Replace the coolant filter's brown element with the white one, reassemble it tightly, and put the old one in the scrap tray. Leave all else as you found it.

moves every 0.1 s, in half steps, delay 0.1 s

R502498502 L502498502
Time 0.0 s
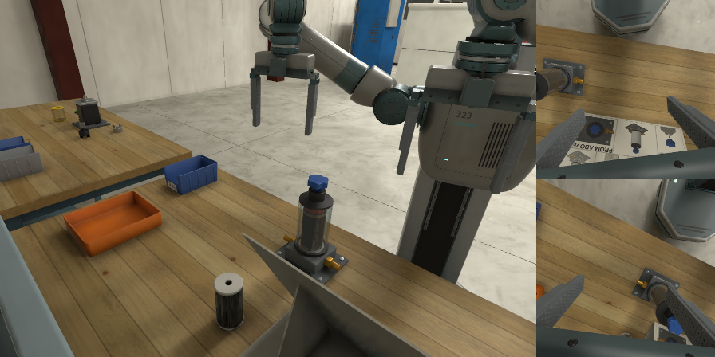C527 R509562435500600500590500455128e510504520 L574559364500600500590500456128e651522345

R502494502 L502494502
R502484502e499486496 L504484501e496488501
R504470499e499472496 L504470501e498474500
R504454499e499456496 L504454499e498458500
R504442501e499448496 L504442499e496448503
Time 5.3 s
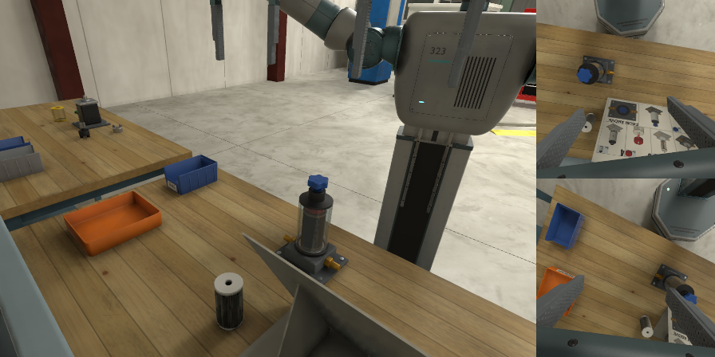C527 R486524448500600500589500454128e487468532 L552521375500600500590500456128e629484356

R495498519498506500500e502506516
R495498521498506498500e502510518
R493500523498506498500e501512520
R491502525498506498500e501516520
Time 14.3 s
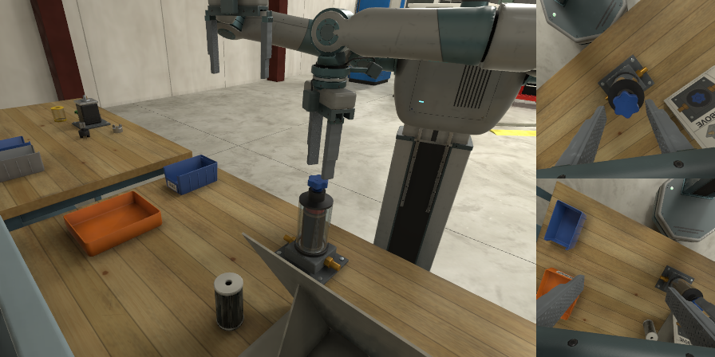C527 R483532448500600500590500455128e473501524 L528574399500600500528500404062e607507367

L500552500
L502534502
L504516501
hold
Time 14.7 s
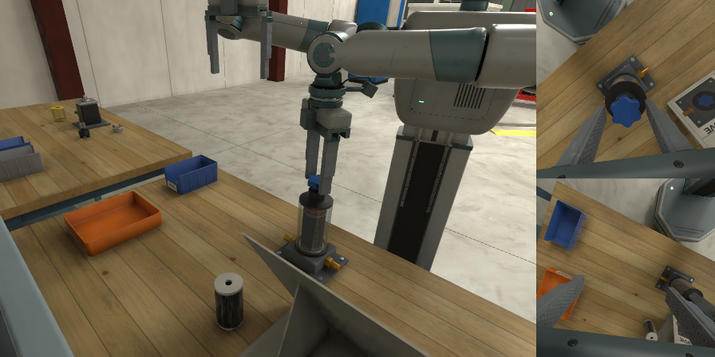C527 R482532448500600500590500455128e473501524 L528582399500600500528500404062e607511367

hold
hold
L502498500500500500460
L502498500500500500460
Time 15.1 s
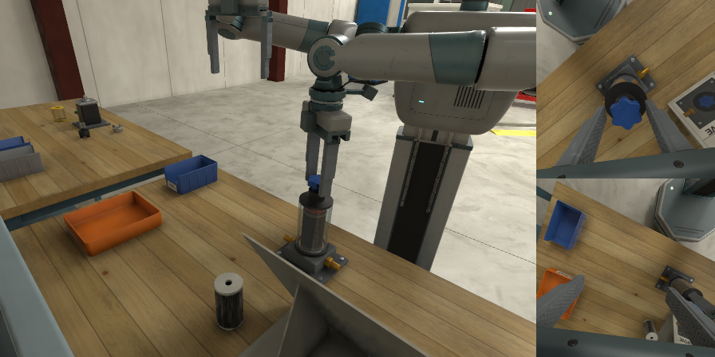C527 R482532448500600500590500455128e473501524 L528582399500600500528500404051e607511367

L502498502500502500460
L502498502500502500490
L502498502500476500490
L502498502500430500490
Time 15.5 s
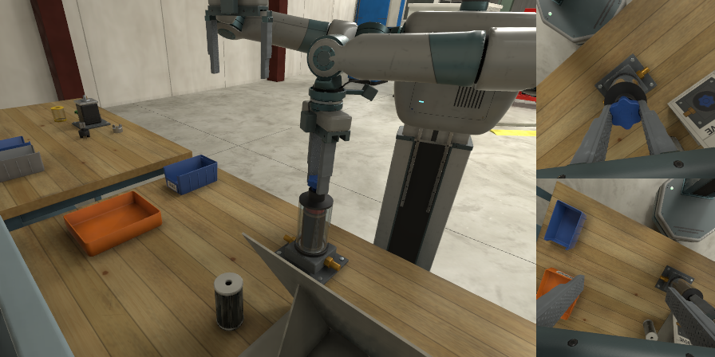C527 R483532448500600500590500455128e473501524 L528582399500600500530500405041e607511367

L502498502500390500500
L502498502500368500500
L502498502500362500500
L502498502500360500500
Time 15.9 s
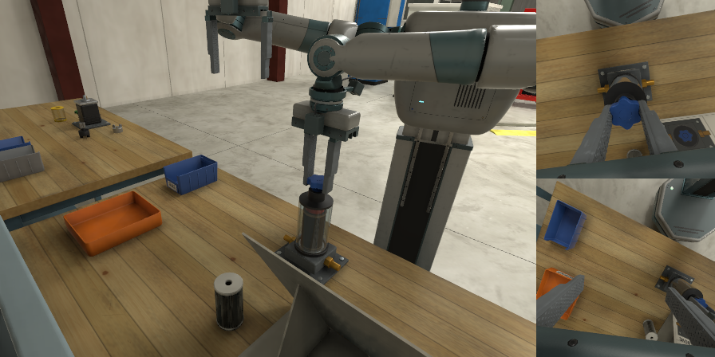C527 R483532448500600500590500455128e473501524 L528582399500600500585500447041e607510367

L502498502500360500500
L503498504500360500500
L503498504500358500500
L500498502500358500500
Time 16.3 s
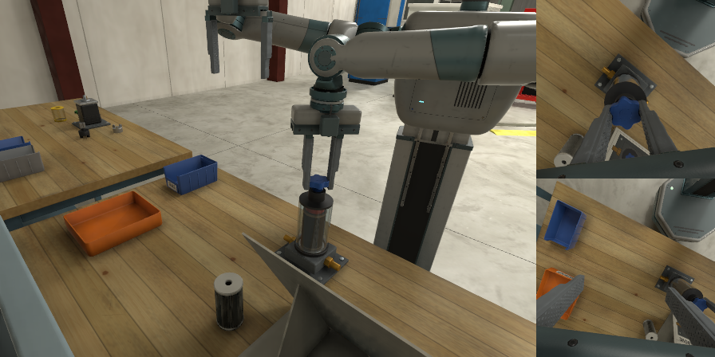C527 R483532448500600500590500455128e473501524 L528582399500600500596500527041e607508367

L500498502500358500500
L500498502500360500500e493482509
L500498502500360500500
L500498502500360500500
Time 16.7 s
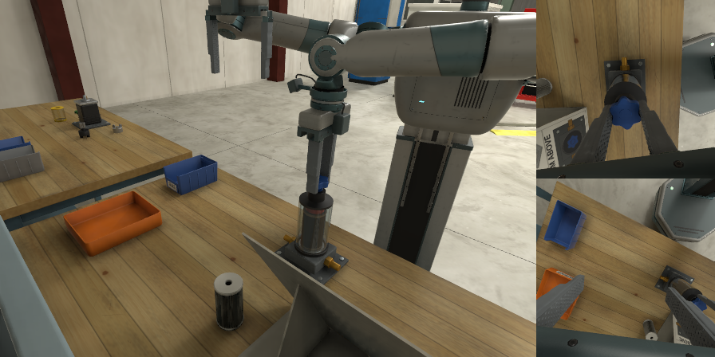C527 R483532448500600500590500455128e473501524 L528582399500600500545500589041e607505367

L500498502500358500500
L500498502500358500500
L500498502500358500500
L500498500500360500500
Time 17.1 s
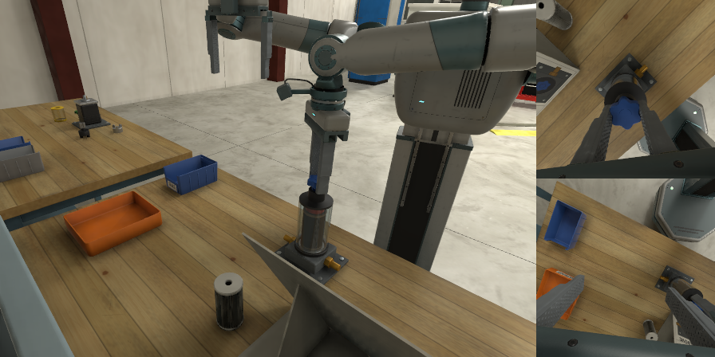C527 R483532448500600500590500455128e473501524 L528582399500600500463500593041e607502368

L500498500500360500500
L500498500500360500500
L500498500500358500500
L500498500500358500500
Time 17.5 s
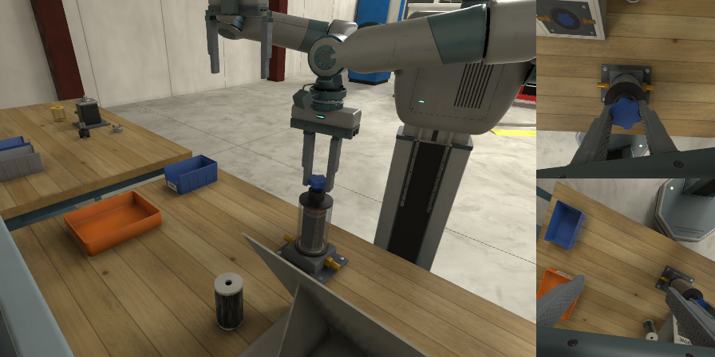C527 R483532448500600500590500455128e473501524 L528582399500600500406500535041e606499369

L500498500500358500500
L500498500500360500500
L502498500500370500500
L502498500500392500500e494476515
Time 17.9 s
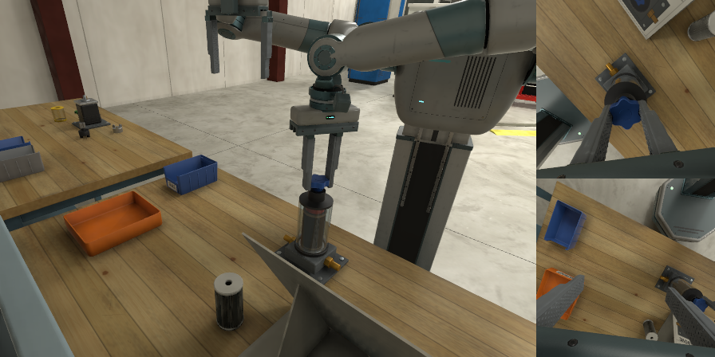C527 R483532448500600500590500455128e473501524 L528582399500600500410500455041e606494371

L502498500500420500500
L502498500500450500500
L502498500500474500516
hold
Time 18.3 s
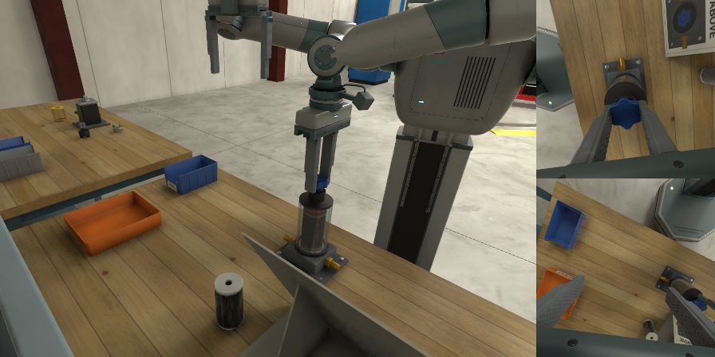C527 R482532448500600500590500455128e473501524 L528582399500600500433500426057e606491373

hold
hold
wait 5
L506496501
hold
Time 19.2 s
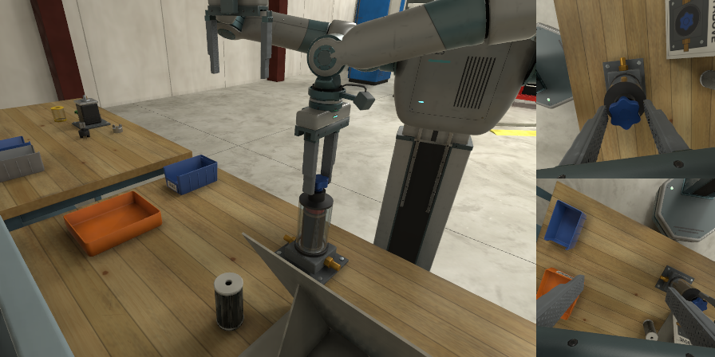C527 R482532448500600500590500455128e473501524 L528582399500600500434500425057e606491373

L506496501
hold
hold
L502498502500546500500
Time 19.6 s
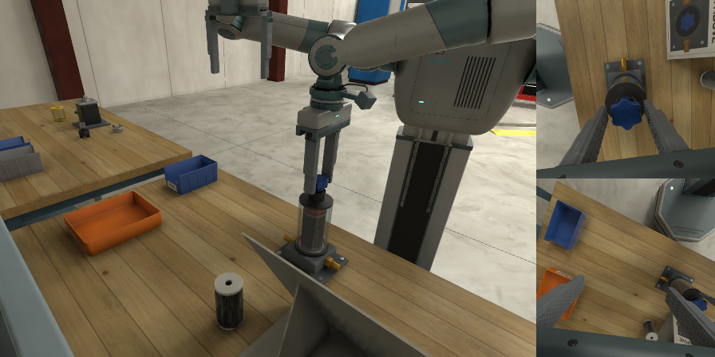C527 R483532448500600500590500455128e473501524 L529582399500600500434500425057e606491372

L502498502500592500500
L502498502500626502500
L504498499500636502500
L504498499500640502500
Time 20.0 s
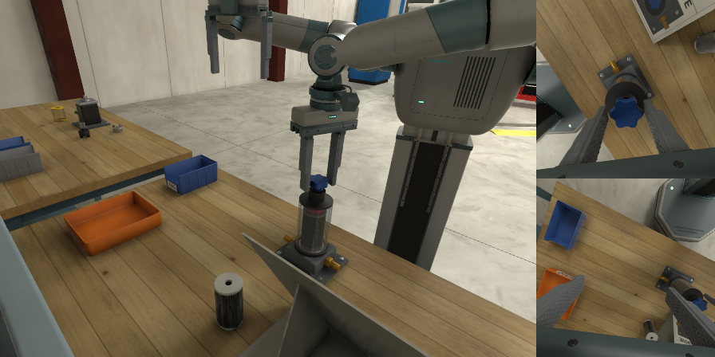C527 R482532448500600500590500455128e473501524 L528582399500600500402500478057e607495370

L504500501500640500500
L502498502498640500500
L502498502498640500500
L502498502500642500500
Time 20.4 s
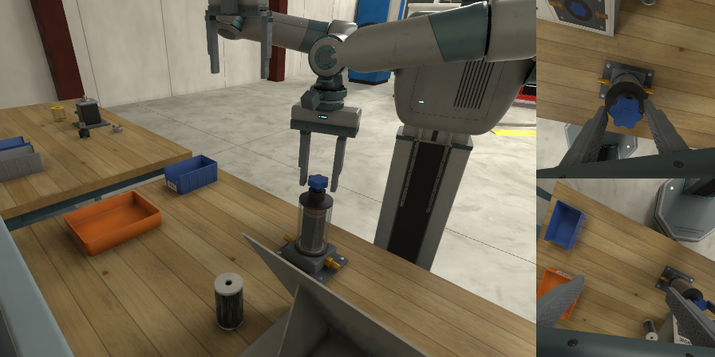C527 R482532448500600500590500455128e473501524 L528582399500600500418500557057e607499369

L504498501500642500500
L504498501500640500500
L502498500500640502500
L502498500500640500500
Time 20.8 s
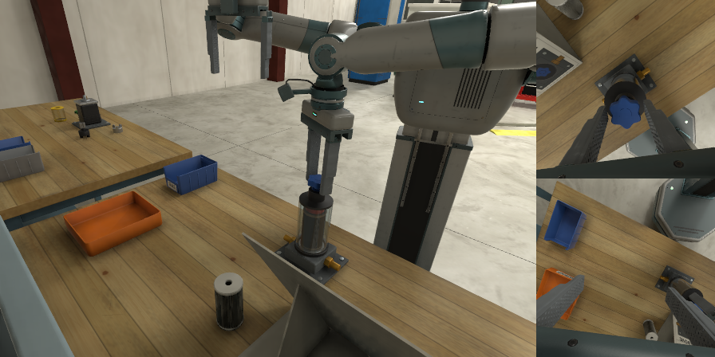C527 R482532448500600500590500455128e473501524 L528582399500600500488500599057e607503368

L502498502500640500500
L502498502500640500500
L502498502500642500500
L502498502500642500500
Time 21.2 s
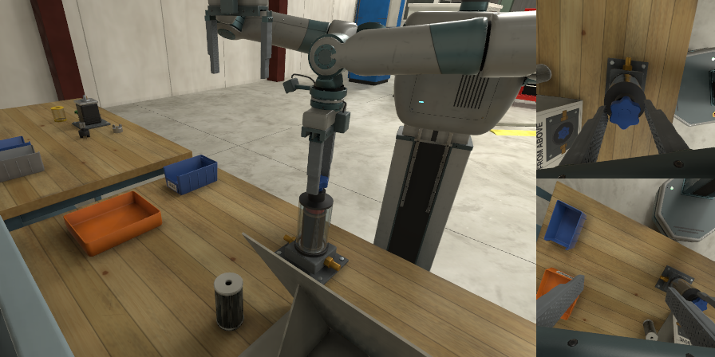C527 R482532448500600500590500455128e473501524 L528582400500600500566500575057e607506367

L502498500500640500500
L504498499500640500500
L504498501500640500500
L504498501500640500500
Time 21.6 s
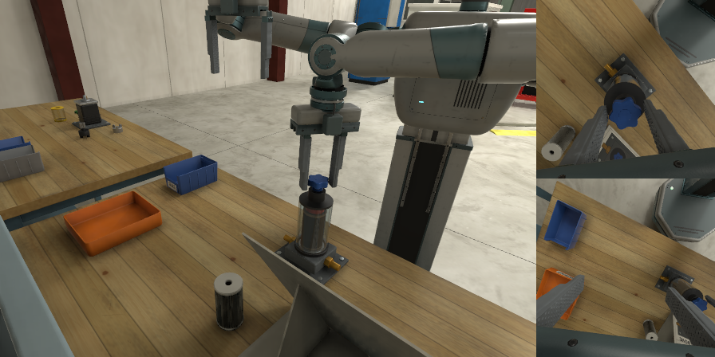C527 R482532448500600500590500455128e473501524 L528582399500600500600500502057e607508367

L504498501500640500500
L504498499500642500500
L502498500500638500500
L502498502500622500500
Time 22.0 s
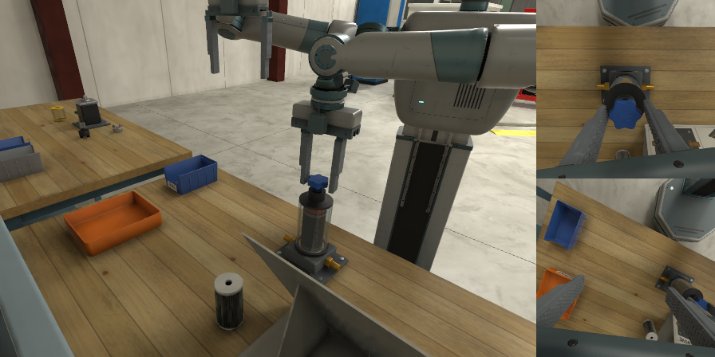C527 R482532448500600500590500455128e473501524 L529582399500600500568500427057e607510366

L502498502500598500500
L502498502500562500500
hold
L504498501498510500500
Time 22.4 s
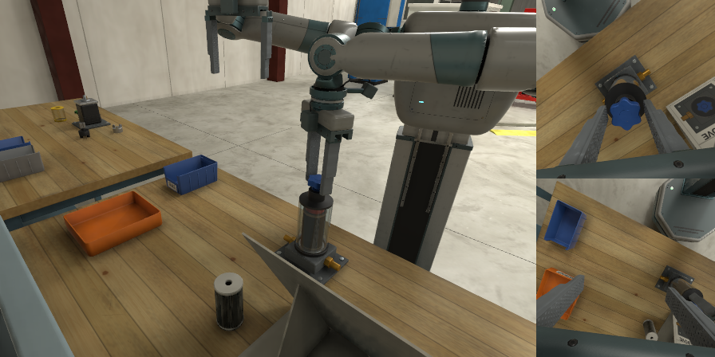C527 R482532448500600500590500455128e473501524 L529582399500600501530500405057e607511367

L504498501498502500460
L504498501500500500460
L502498500500500500460
L502498502500500500490
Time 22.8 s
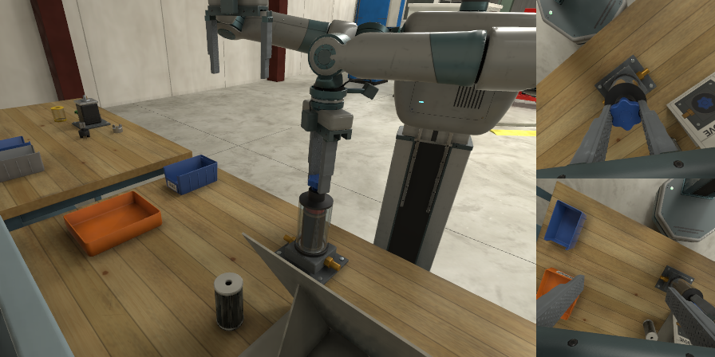C527 R483532448500600500590500455128e473501524 L529582399500600500529500404041e607511367

L502498502500492500490
L502498502500456500490
L502498502500414500500
L502498500500384500500
L502498500500372500500
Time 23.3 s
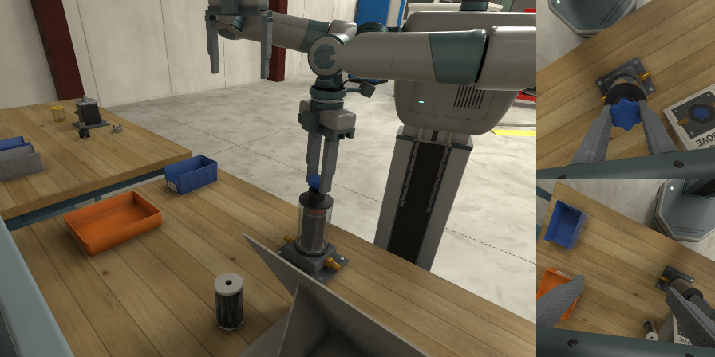C527 R483532448500600500590500455128e473501524 L529582399500600500557500418041e607510367

L504498499500370500500
L504498499500368500500
L504498499500368500500
L504498499500366500500e499486504
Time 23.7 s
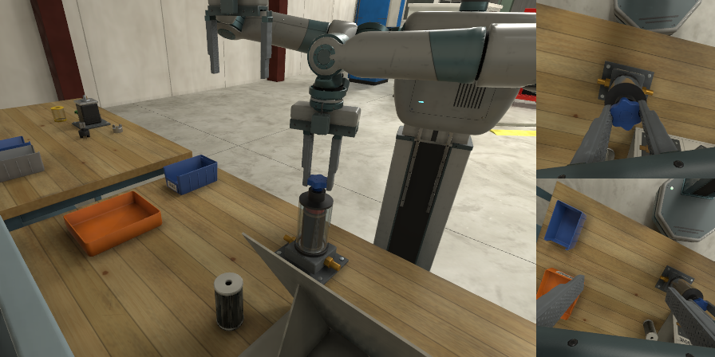C527 R482532449500600500590500455128e473501524 L528582400500600500598500481041e607509367

L504498499500368500500
L506498499500368500500
L506498499500368500500
L506498499500366500500
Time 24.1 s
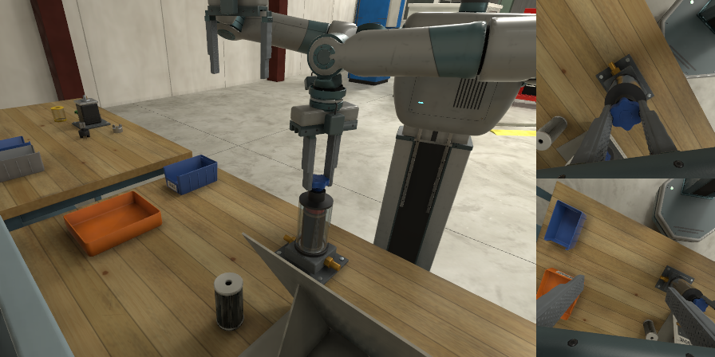C527 R482532448500600500590500455128e473502524 L528582400500600500583500556041e607506367

L506498499500366500500
L506498499500368500500
L506498501500368500500
L508498501500368500500
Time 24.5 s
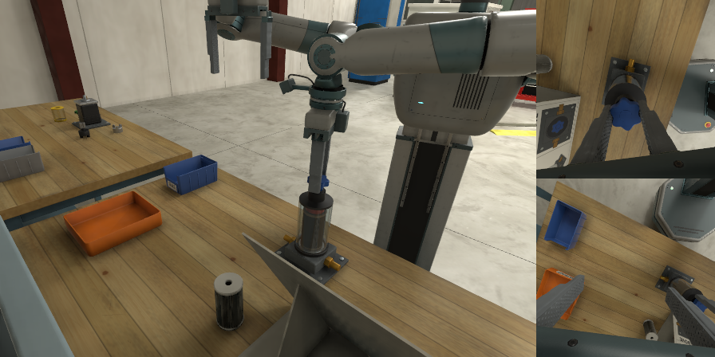C527 R482532448500600500590500455128e473502524 L528582399500600500519500598041e607504368

L508498501500368500500
L508498503500368500500
L506498503500368500500
L506498503500368500500
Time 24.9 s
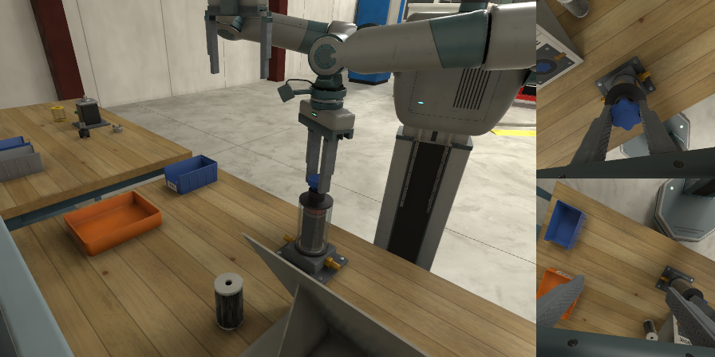C527 R482532448500600500590500455128e473502524 L528582399500600500444500583041e607501368

L506498503500368500500
L506498503500366500500
L506496503500368500500
L507496505500368500500
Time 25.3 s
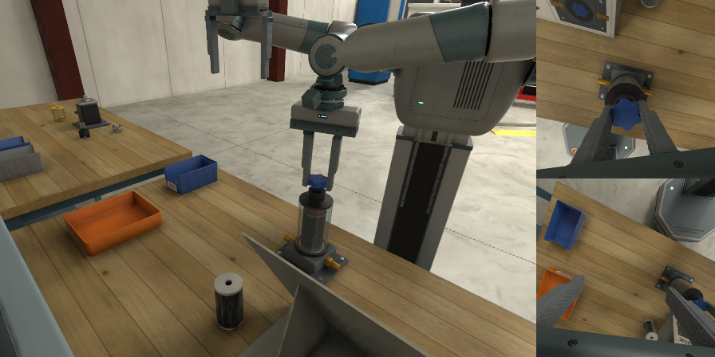C527 R483532448500600500590500455128e473502524 L528582399500600500402500518041e607497369

L507496505500368500500
L505496505500372500500
L505496503500392500500
L505498503500418500500
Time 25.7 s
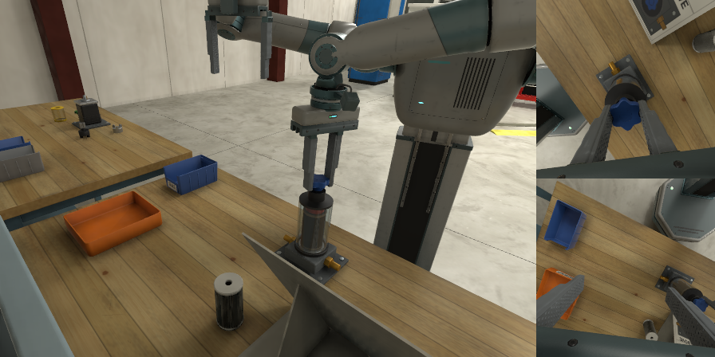C527 R482532448500600500590500455128e473502524 L528582399500600500417500445041e607493371

L505498503500448500500
L505498503500470500516
L505498503500486500500
hold
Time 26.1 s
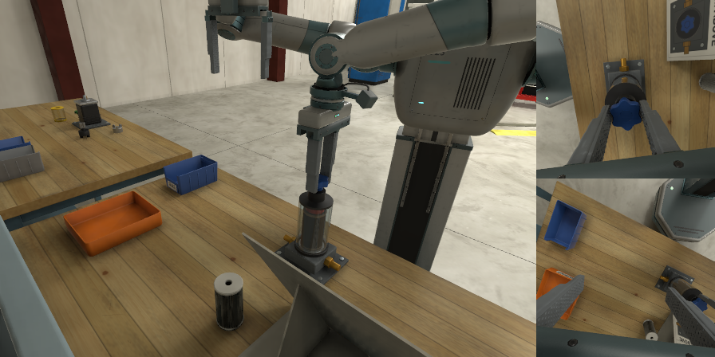C527 R482532448500600500590500455128e473502524 L529582399500600500438500422056e606491372

hold
hold
hold
L502498502500546500500
L502498502500592500500
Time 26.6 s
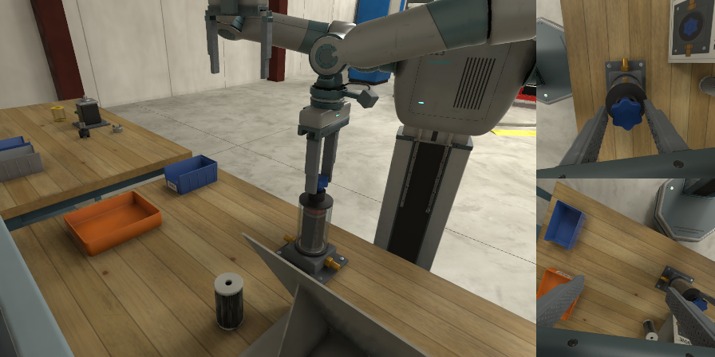C527 R482532448500600500590500455128e473502524 L529582399500600500438500422057e606492372

L502498502500626500500
L502498500500638500500
L502498500500640500500
L502498500500640500500
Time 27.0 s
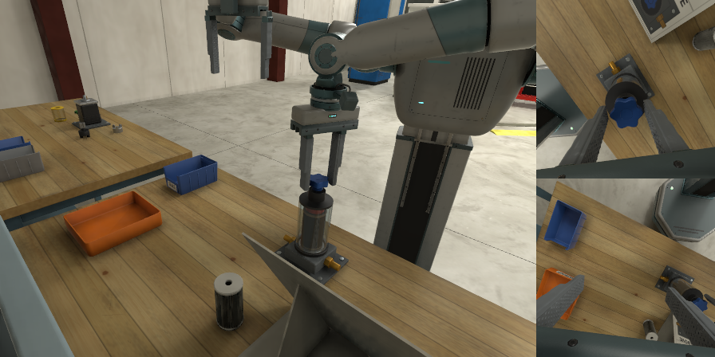C527 R482532448500600500590500455128e473502524 L528582399500600500402500482057e607497370

L502498502500640500500
L504498501500640500500
L504498501500642500500
L504498499500642500500
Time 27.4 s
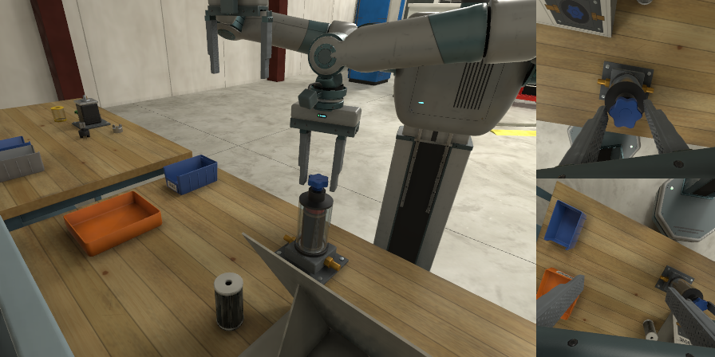C527 R482532448500600500590500455128e473502524 L528582399500600500421500561057e607501368

L502498502500640500500
L502498500500640500500
L502498502500640500500
L502498502500640500500
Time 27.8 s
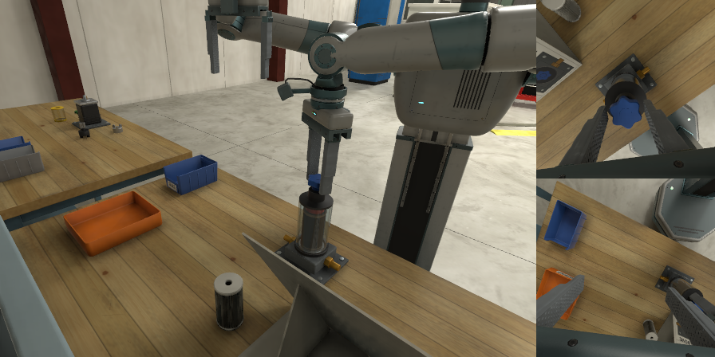C527 R482532448500600500590500455128e473502524 L528582399500600500492500600057e607504368

L504498501500640500500
L502498502502642500500
L502498502502642500500
L504498499500640500500
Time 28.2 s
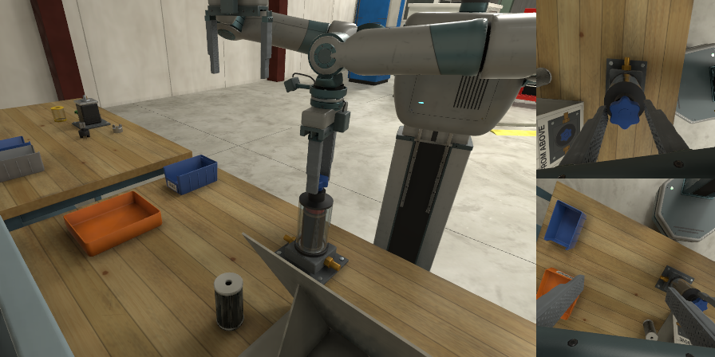C527 R483532448500600500590500455128e473502524 L528582400500600500569500572057e607507367

L504498501500640500500
L504498501500640500500
L502498502500640500500
L502498502500640500500
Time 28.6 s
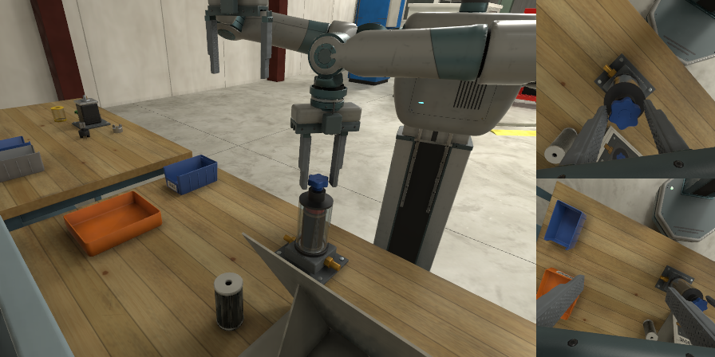C527 R483532448500600500590500455128e473502524 L529582400500600500600500497057e607509367

L502498502500642500500
L504498501500638500500
L504498499500624500500
L504498499500602500500
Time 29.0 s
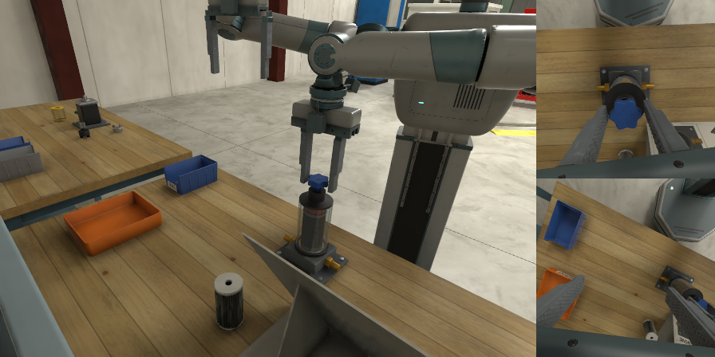C527 R482532448500600500590500455128e473502524 L529582400500600500566500425057e607511367

L502498500500566500500
hold
L502498502
L504498501500502500460
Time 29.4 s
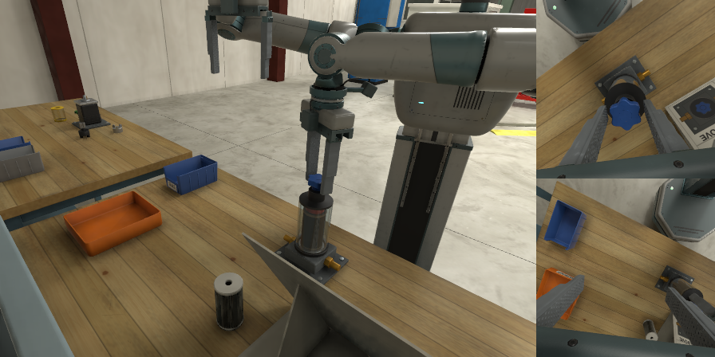C527 R482532448500600500590500455128e473502524 L529582399500600500534500406057e607512367

L504498501500500500460
L504498501500500500460
hold
L504498501500492500500
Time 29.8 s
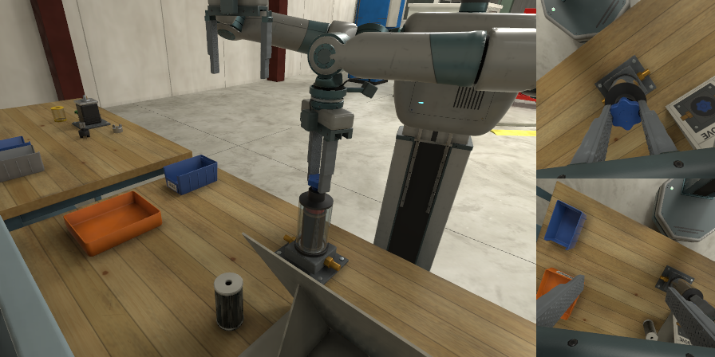C527 R482532448500600500590500455128e473502524 L529582399500600500533500406040e607511367

L504498501500452500500
L502498502500408500500e497490505
L502498502500376500500
L502498502500364500500
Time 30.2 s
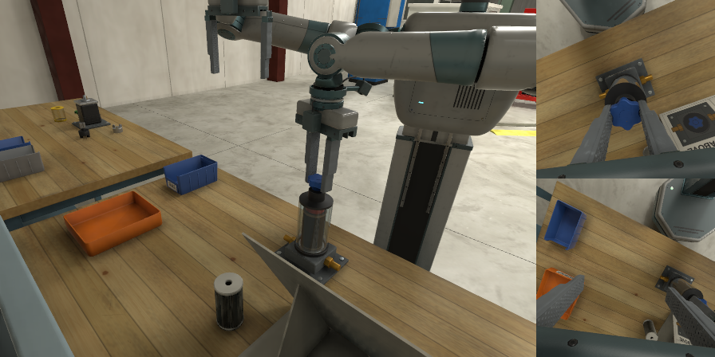C527 R483532448500600500590500455128e473501524 L529582399500600500569500428040e607510367

L504498499500360500500
L504498499500360500500
L504498499500360500500
L504498499500360500500
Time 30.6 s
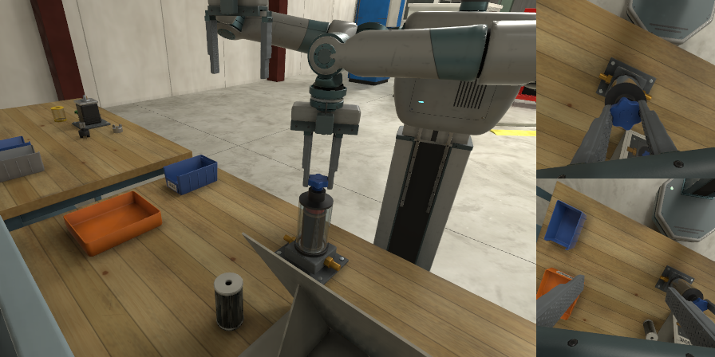C527 R482532448500600500590500455128e473501524 L528582400500600501600500502040e607508367

L506498499500358500500
L506498499500358500500
L506498499500358500500
L506498501500360500500
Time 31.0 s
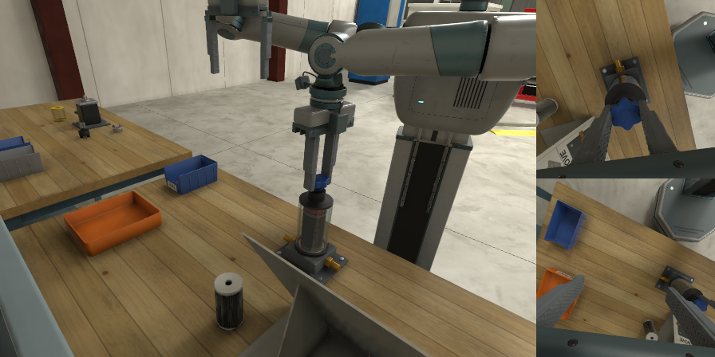C527 R482532448500600500590500455128e473501524 L528581400500600500565500576040e607506367

L506498501500360498500
L506498501500360498500
L506498501500358500500
L506498503500358500500
